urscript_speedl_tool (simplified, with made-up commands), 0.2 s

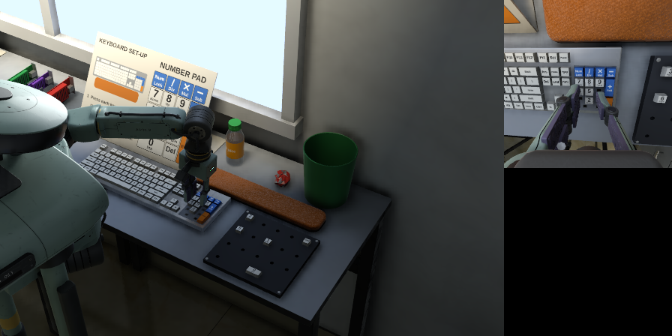R -132 1309 1412, -6 100 4, 85 8 -52, 28. Base. Camera 2169, 1 65 76, 100 -1 0

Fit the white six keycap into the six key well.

speedl(in_tool([-0.011, 0.227, -0.014, -0.18, -0.02, 0.00]), a=5)
rq_move(196)
set_base([0.000, 0.000, 0.00])
